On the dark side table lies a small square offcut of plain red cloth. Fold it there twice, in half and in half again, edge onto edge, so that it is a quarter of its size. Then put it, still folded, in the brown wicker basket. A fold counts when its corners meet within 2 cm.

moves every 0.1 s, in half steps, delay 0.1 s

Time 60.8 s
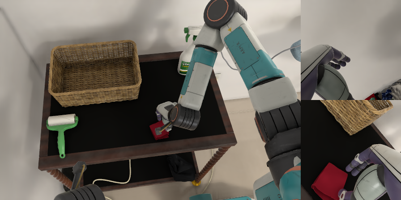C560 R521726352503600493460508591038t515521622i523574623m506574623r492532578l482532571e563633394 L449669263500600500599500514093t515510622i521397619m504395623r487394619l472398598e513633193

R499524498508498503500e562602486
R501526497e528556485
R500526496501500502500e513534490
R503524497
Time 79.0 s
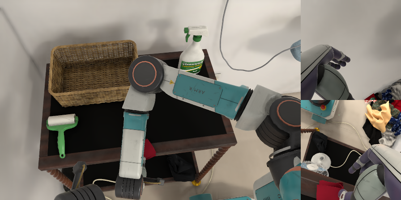C560 R502734314515550585492587451020t515520622i515575623m506537587r492531579l482532571e506642350 L449669263500600500599500514093t515510622i521397619m504395623r487394619l472398598e513633193

R508502527
R506500524
R504500514
R502500504
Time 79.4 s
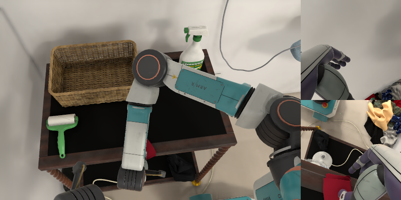C560 R503734319515550585492587451020t515520622i515575623m506537587r492531579l482532571e509641354 L449669263500600500599500514093t515510622i521397619m504395623r487394619l472398598e513632193

hold
hold
R499504498t500503500i500498500
R498508496t500506500i500494500
R499510498
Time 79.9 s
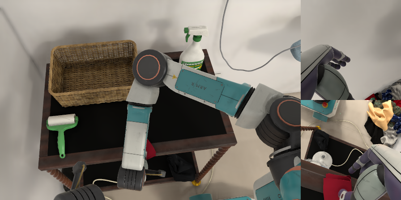C560 R503735319515550585492587451020t515521622i515574623m506537587r492531579l482532571e509642355 L449669263500600500599500514093t515510622i521397619m504395623r487394619l472398598e513632193

R501510502t500505500i500493500
R502508504t500504500i501493499
R502506504t500504500i501494499
Rt500504500
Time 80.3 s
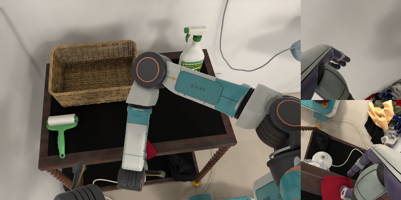C560 R503737319515550585492587451008t515528622i516564622m506537587r492531579l482532571e509643354 L449669263500600500599500514093t515510622i521397619m504395623r487394619l472398598e513632193

R501500502t500505500i500501500
R502496504t500505500
R502494504t500505500i500503501
R502494504t500505500e507504512
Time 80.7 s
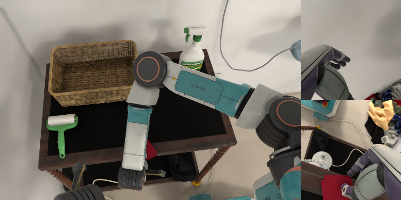C560 R503737320515550585492587451002t515533622i516564622m506537587r492531579l482532571e509643355 L449669263500600500599500514093t515510622i521397619m504395623r487394619l472398598e513632193

R502494504t500505500i499500500e510512513
R502494504t500505500i500497500
R501492502t500505500i500496500
R501492502t500505500
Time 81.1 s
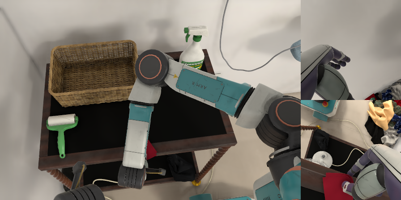C560 R503736321515550585492586451000t515538623i516564623m506537587r492531579l482532571e511644357 L449669263500600500599500514093t515510622i521397619m504395623r487394619l472398598e513632193

Rt500505499i501496499
R501498502t500506499i501495499
Rt499506499i500497500
Rt499506499i499503501
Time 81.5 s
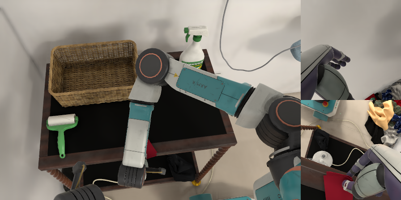C560 R503735321515550585492587451000t516540623i516560622m506537587r492531579l482532571e511644357 L449669263500600500599500514093t515510622i521397619m504395623r487394619l472398598e513632193

Rt499507499i499502501
Ri500498500
Rt500507498i501495499
hold
Ri500496499
R500498500t499507498i500498500
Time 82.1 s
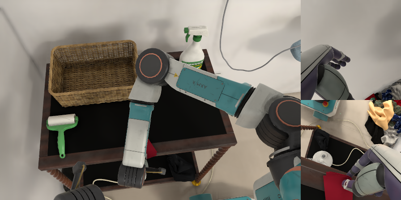C560 R503735321515550585492587451000t516541624i516560622m506538588r492531579l482532571e511644357 L449669263500600500599500514093t515510622i521397619m504395623r487394619l472398598e513632193

R500484500
R502468499i500497500
R501460502i500496499
R499458507t499504498i501495499
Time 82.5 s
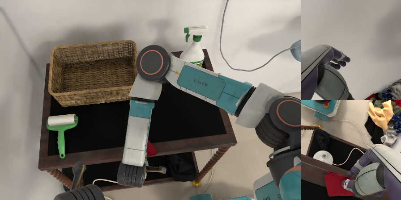C560 R503732321515550585492587451000t516541624i516559622m506538588r492531579l482532571e512642358 L449669263500600500599500514093t515510622i521397619m504395623r487394619l472398598e513632193

R495458519500504500500
R492454532500508500500
R492452541500510500500t500504498i501495499
R489454544500510500500
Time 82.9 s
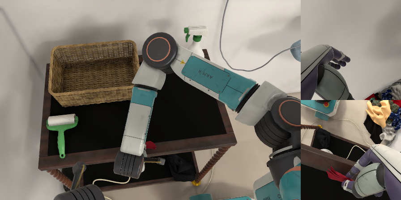C560 R502722325517550585490586451000t515539624i517557621m506538587r492531579l482532571e515637364 L449669262500600500599500514093t515510622i521397619m504395623r487394619l472398598e513632193

R489460540502510499500
R493468529502508499500i500499499
R498482516t500509497i500496499m500499499r500500498l501500499
R500494504t500513495i501491497m500498496r500499496l501500497
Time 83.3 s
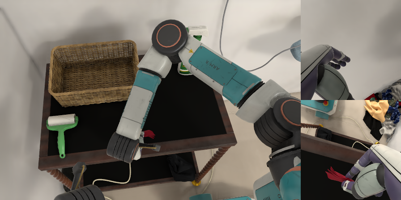C560 R500713334524550583486586452000t516539624i517556621m506537587r492531579l482532571e521633371 L449669262500600500599500515093t515510622i521397619m504395623r487394619l472398598e513632193

R499500503t501515494i502489497l502499496
Rm500498496r500499496l502499496
Rm500498496r500499496l502499496
R502498499m500498496r500499496l501499496
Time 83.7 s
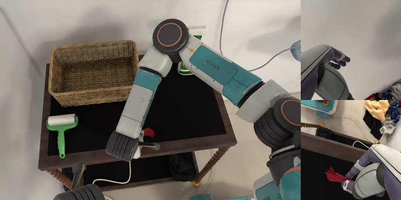C560 R500713334524550583486587452000t516539623i517555621m506536584r492530575l483531566e522632372 L449669263500600500599500514093t515510622i521397619m504395623r487394619l472398598e513632193

Rm500498496r500499496l501499496
R501492502m501498496r500499496l501499496
R496476511498502501500m501499496r500499496l501500497e511484510
R493454518498506501500m501499496r500499496e518474516
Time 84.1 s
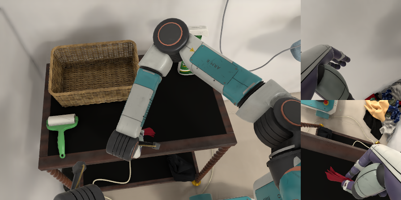C560 R500712335524550583486587452000t516539623i518555621m506535582r492529570l484530561e522632372 L449669263500600500599500514093t515510622i521397619m504395623r487394619l472398598e513632193

R491432528498508501500m500499496r500499496l500501499
R486420539498508501500m500499496r500500496l500501499
R483420547498510501500m500499496l500501499
R479428557498512501500m500499496r500500497l500501499
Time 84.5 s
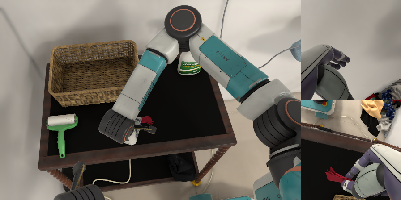C560 R498699340528552581483585451000t516539623i518555621m507534579r492528567l484530558e529627378 L449669262500600500599500514093t515510622i521397619m504395623r487394619l472398598e513632193

R473442573498514501500m500499496r500500497
R471458587498514501500m500499496
R469478594498514501500m500499496
R466492598498516501500m500499496e525500513
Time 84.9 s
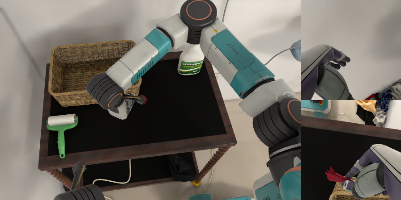C560 R491685359536554576477584451000t516539623i518555621m506533574r492528565l483531557e538625384 L449669262500600500599500514093t515510622i521397619m504395623r487394619l472398598e513632193

R468496601498516501500m501499496e517498510
R468496601499514503500
R465500600499514503500
R462500598499514503500 L499502498
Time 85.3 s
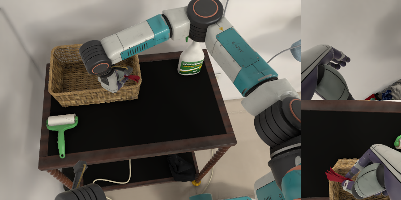C560 R485685381545556569470583453000t516539623i518555621m507533571r492528564l483531557e543625386 L449669263500600500599500514093t515510622i521397619m504395623r487394619l472398598e513632193

R462498598499512503500
R466502598499512503500 L502498499
R468520591499514503500m500500499
R473540577499514503500e457508473
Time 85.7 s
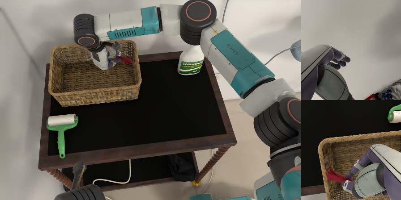C560 R477686403552558563464581455000t516539623i518555621m507533571r492528564l483531557e539626384 L449669262500600500599500514093t515510622i521397619m504395623r487394619l472398598e513632193

R482562554
R489576529
R495584509
R497584499
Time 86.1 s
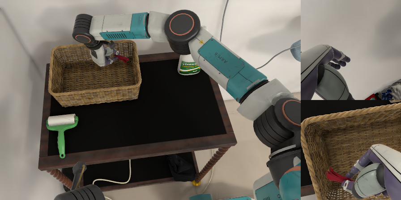C560 R473700413555559560461581456000t516539623i518555621m507533571r492528564l483531557e530631378 L449669262500600500599500514093t515510622i521397619m504395623r487394619l472398598e513632193

R498580496
R499572498
R498558496499500503500
R495544493497500503500
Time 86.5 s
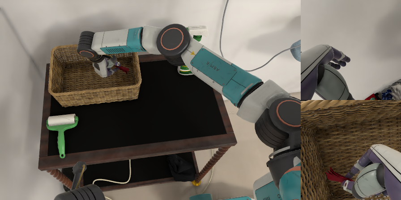C560 R473716413554558560461581456000t516539623i518555621m507533571r492528564l483531557e525639374 L449669263500600500599500514093t515510622i521397619m504395623r487394619l472398598e513632193

R494536492495500504500
R492532491494500507500
R492526491492500508500
R491522489491500508500
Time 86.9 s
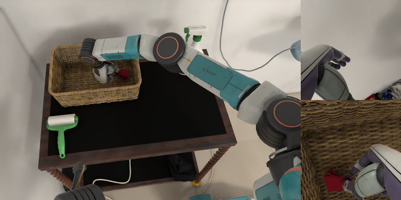C560 R471726411552563558458578453000t516539623i518556621m507533571r492528564l483531557e523645372 L449669263500600500599500514093t515510622i521397619m504395623r487394619l472398598e513632193

R490518487491500508500
R492514491493500510500
hold
hold
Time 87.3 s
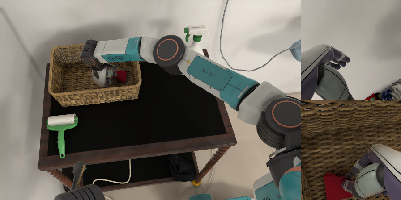C560 R469729408549569554454573449000t516539623i518556621m507533571r492528564l483531557e524647371 L449669262500600500599500514093t515510622i521397619m504395623r487394619l472398598e513632193

hold
R499500498487500510500e511490510
R498498496476500519500t500505497i500497499m500500503r499500503l501499504
R498494496472500525500t499492498i498508501m499502510r499501509l501499507
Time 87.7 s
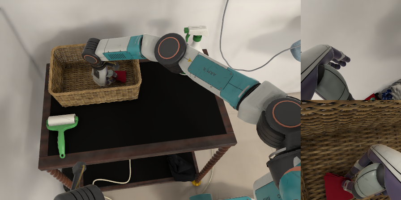C560 R469730408546573551451569446000t516539623i518556621m507533571r492528564l483531557e525646372 L449669262500600500599500514093t515510622i521397619m504395623r487394619l472398598e513632193

R497494493472500525500t499486499i497515502r499501507l499501509
R495494493474500525500t500485500i498515502m500503509r500501504l499501507
R496492495477500521500t500491500i499508501m500502507r500501503
R499486498483500516500m500501503r500501503
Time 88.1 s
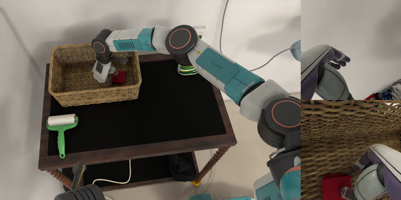C560 R467729406529590532440543433012t515526622i515570623m507535582r492530573l482531565e533645379 L449669262500600500599500514093t515510622i521397619m504395623r487394619l472398598e513632193

R502480499491500508500m500501503r500501503l500501502
R499470498500500500500r500501503l500501502
R496460495505500496500l500501502
R495456493509500492500l500501503
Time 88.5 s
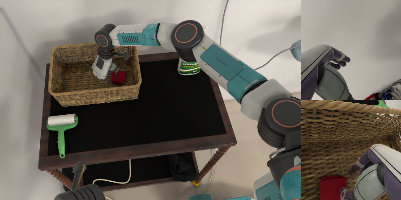C560 R466724405525593528438538431014t515524622i515571623m507536586r492531577l482532568e536643382 L449669263500600500599500514093t515510622i521397619m504395623r487394619l472398598e513632193

R494458492512500488500
R495474493
R499490498l500500501
hold
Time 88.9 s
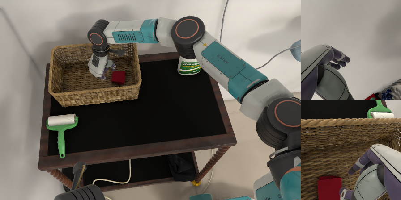C560 R465717404530589534440545433015t515524622i515571623m507537586r492531578l482533570e536640382 L449669262500600500599500514093t515510622i521397619m504395623r487394619l472398598e513632193

hold
R493488494505504496500
R487476490509508492500
R483466490512510488500
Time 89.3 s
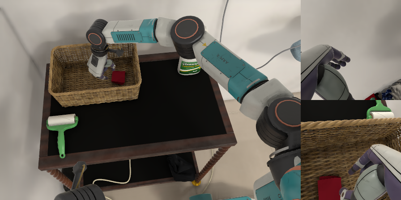C560 R465715404533588535440548436015t515524622i515571623m507537586r492531578l482533570e535639382 L449669263500600500599500514093t515510622i521397619m504395623r487394619l472398598e513632193

R482464488513510485500
R483468490512510488500
R488476492509508492500
R494486496
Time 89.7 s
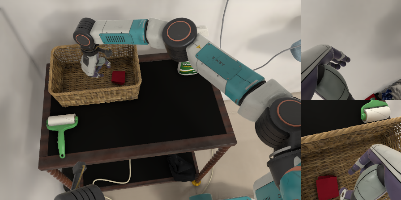C560 R461708402543581540440559445015t515524622i515571623m507537586r492531578l482533570e528637377 L449669262500600500599500514093t515510622i521397619m504395623r487394619l472398598e513632193

hold
hold
hold
R504478498497502503500t500498500i500502500
R505454498495504504500t500495500i500505500e523472518
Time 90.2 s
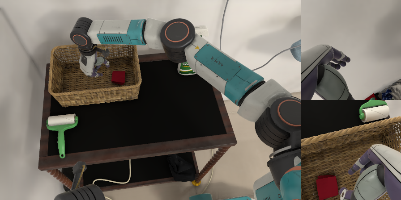C560 R461707401544580540441560446015t515524622i515571623m507537586r492531578l482533570e527636376 L449669263500600500599500514093t515510622i521397619m504395623r487394619l472398598e513632193

R510432498492506508500t500491500i500509500
R514420492491508510500t500490500i500510500
R520420476490512513500t500489500i500511499
R529430457490514513500t500489500i500511499
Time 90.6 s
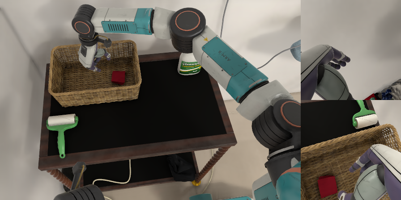C560 R462694400541584534435554446027t515516622i515579623m507537586r492531578l482533570e534630382 L449669262500600500599500514093t515510622i521397619m504395623r487394619l472398598e512633193

R535446435491516510500t500489500i500511498
R539462420491518510500t500489500i500510498e572496534
R543468413492518512500t500489500i500510498
R545470413492518512500t500488500i500510497
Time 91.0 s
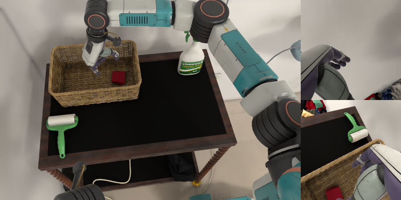C560 R469682386536590524424543452048t515502622i515593621m507537586r492531578l482533570e550629390 L449669263500600500599500514093t515510622i521397619m504395623r487394619l472398598e513632193

R542472416491516510500i501507498
R536474423491514510500
R528480440492512508500
R519484459495508504500
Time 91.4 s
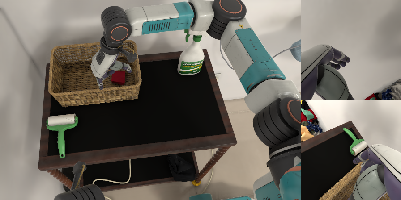C560 R477676370531594516416535459063t515491622i515603619m507537586r492531578l482533570e562630394 L449669263500600500599500514093t515510622i521397619m504395623r487394619l472398598e513632193

R510492478498504501500
hold
hold
hold
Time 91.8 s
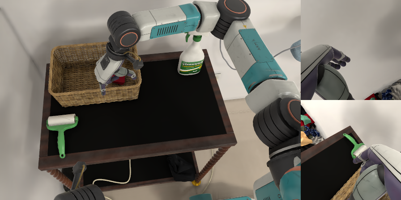C560 R481674362528595513413531463065t515490622i516603619m507537586r492531578l482533570e564631394 L449669262500600500599500514093t515510622i521397619m504395623r487394619l472398598e513632193

hold
hold
hold
hold
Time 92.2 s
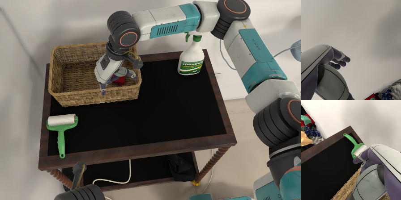C560 R481674362528595512413531463065t515490622i516603619m507537586r492531578l482533570e563631394 L449669263500600500599500514093t515510622i521397619m504395623r487394619l472398598e513632193

hold
hold
hold
hold
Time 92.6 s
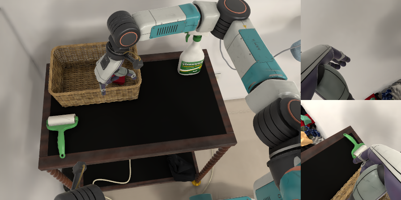C560 R481674362529595512413531463065t515490622i516603619m507537586r492531578l482533570e563631394 L449669263500600500599500514093t515510622i521397619m504395623r487394619l472398598e513632193

done
